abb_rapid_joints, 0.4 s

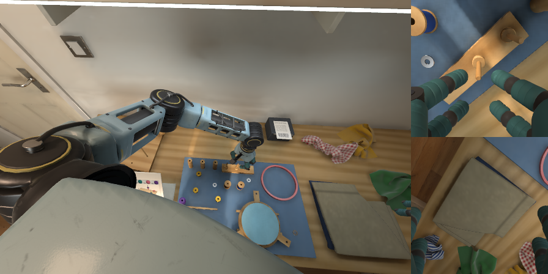R joints 88 94 -90 113 90 -88 -41, 378 -441 322, 0 0 -100, 50 87 1, 112, tips 19 -66 131, 19 66 131, -19 66 131, -19 -66 131. L joints 64 13 -101 72 70 -67 -45, 452 30 80, -1 0 -100, 34 94 0, 22, tips 18 19 131, 19 -19 131, -19 -19 131, -19 19 131. Torso joints 844. Base. Head 29 57. Camera 115 31 751, 47 26 -84, 48 -88 0
T_ROB_R: MoveAbsJ [88.2,94.3,-89.8,113.3,89.5,-88.1,-41.3], vmax, fine, tool0;
T_ROB_R: g_MoveTo 111.7;
T_ROB_R: Set_thumb [18.6,-65.9,131.1];
T_ROB_R: Set_index [18.6,65.7,131.2];
T_ROB_R: Set_middle [-18.6,65.7,131.2];
T_ROB_R: Set_ring [-18.6,-65.7,131.2];
T_ROB_L: MoveAbsJ [64.3,13.2,-101.4,72.1,70.2,-66.9,-44.5], vmax, fine, tool0;
T_ROB_L: g_MoveTo 22.0;
T_ROB_L: Set_thumb [18.5,19.0,130.9];
T_ROB_L: Set_index [18.6,-19.1,131.1];
T_ROB_L: Set_middle [-18.6,-19.2,130.8];
T_ROB_L: Set_ring [-18.6,18.9,131.0];
Set_torso [844.3];
Set_base [0.0,0.0,0.0];
Set_head [28.6,57.3];

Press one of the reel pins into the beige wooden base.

T_ROB_L: MoveAbsJ [63.7,12.5,-101.5,70.6,70.0,-66.2,-45.0], vmax, fine, tool0;
T_ROB_L: g_MoveTo 21.4;
T_ROB_L: Set_thumb [18.5,19.0,131.0];
T_ROB_L: Set_index [18.6,-18.7,131.2];
T_ROB_L: Set_middle [-18.6,-19.3,130.6];
T_ROB_L: Set_ring [-18.6,18.7,131.1];
Set_base [-0.1,0.0,0.0];
Set_head [28.6,57.2];
